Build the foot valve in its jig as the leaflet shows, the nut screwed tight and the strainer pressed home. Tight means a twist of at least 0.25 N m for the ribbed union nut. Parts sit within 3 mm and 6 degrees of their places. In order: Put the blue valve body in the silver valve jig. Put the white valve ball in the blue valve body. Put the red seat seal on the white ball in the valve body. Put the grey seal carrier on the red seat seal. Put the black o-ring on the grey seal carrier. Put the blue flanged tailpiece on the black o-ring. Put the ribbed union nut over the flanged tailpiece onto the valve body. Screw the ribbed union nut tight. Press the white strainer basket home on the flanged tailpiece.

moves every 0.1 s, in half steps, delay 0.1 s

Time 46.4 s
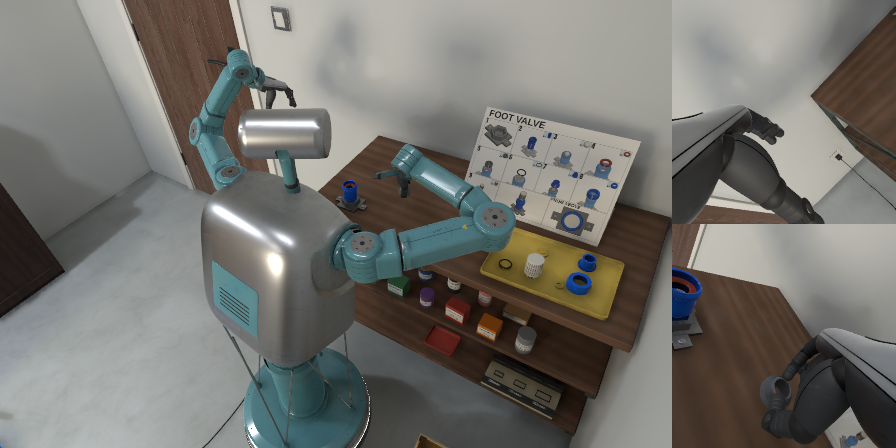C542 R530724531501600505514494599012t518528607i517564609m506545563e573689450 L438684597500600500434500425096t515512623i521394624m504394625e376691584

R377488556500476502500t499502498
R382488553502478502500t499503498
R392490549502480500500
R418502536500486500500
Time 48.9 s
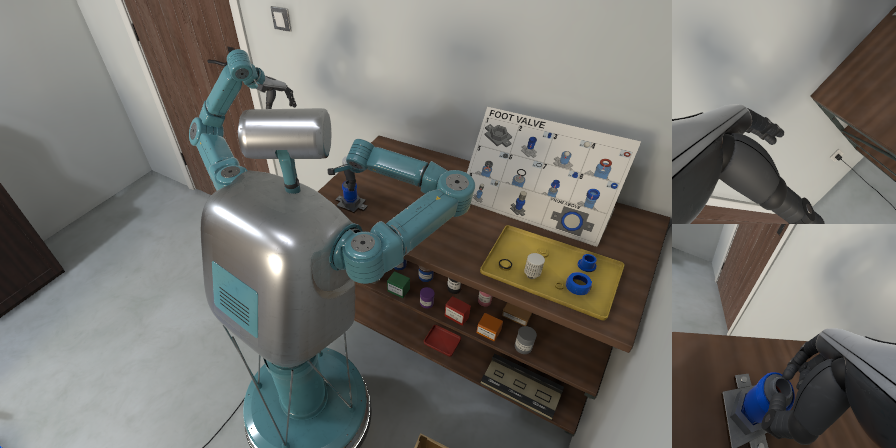C542 R490729548492600505489494599012t517528606i518565608m506544567e559692483 L438684597500600500434500425096t515512623i521394624m504394625e376691584

Rt500497500i500503500
Rt499494500i499507500m500500501
Rt498491501i498511499m500500504
Ri498508499m500500506
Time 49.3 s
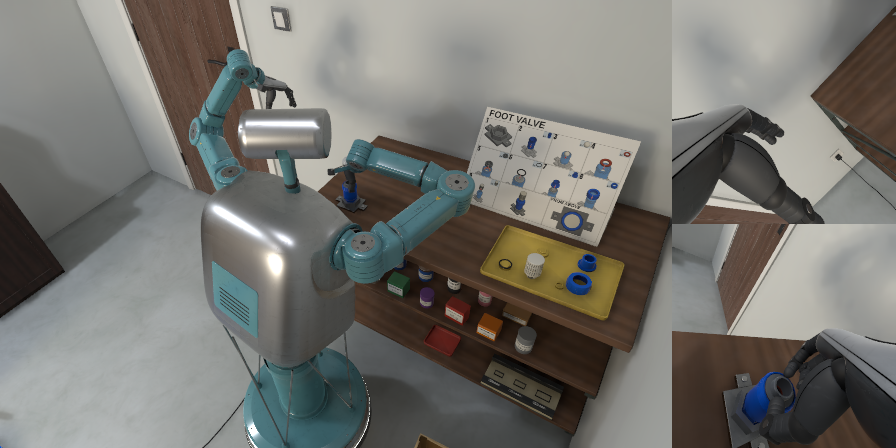C542 R490729548492600505489494599020t517522606i517571608m506544567e559692483 L438684597500600500434500425096t515512623i521394624m504394625e376691584

Rt500496500m500500505
Ri500501500m500500504
hold
R504496497
R518480490500504500500
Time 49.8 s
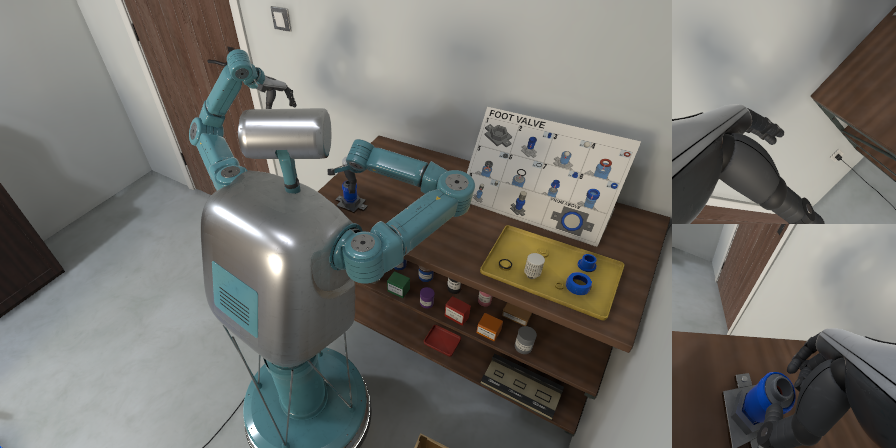C542 R490729548492600505489494599029t517517607i516577607m506543574e559692483 L438684597500600500434500425096t515512623i521394624m504394625e376691584

R538466478500512500500
R569464459500522498500
R594474441498528498500e547478414
R608484430498532498500
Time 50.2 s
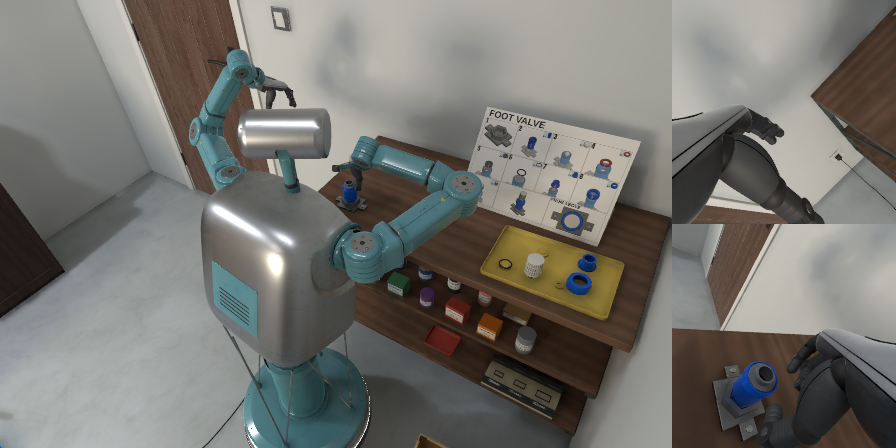C542 R498724544493600506497494600029t517517607i516577607m506543574e563689476 L438684597500600500434500425096t515512623i521394624m504394625e376691584

R613490427498534498500
R614490429497532496500
R614488431497530496500
R613492427497526496500
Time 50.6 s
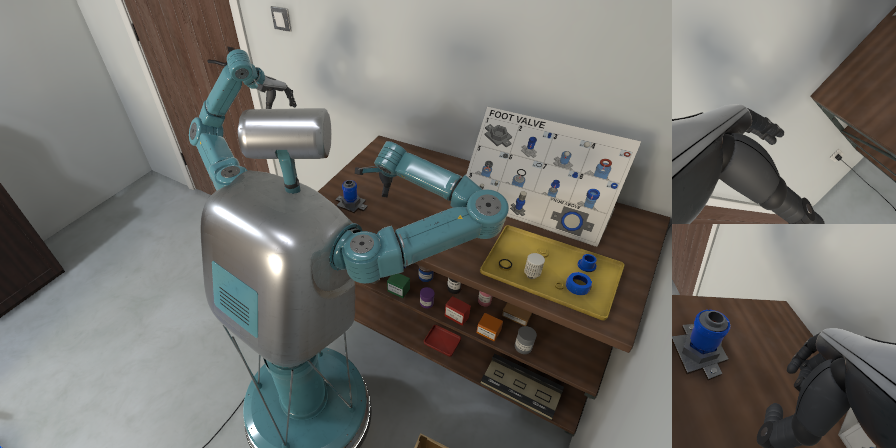C542 R525720527495600507523495597029t517517607i516577607m506543574e574688447 L438684597500600500434500425096t515512623i521394624m504394625e376691584

R613496423498524498500
R610506422498522498500
R609514424497522496500
R606520423497528496500
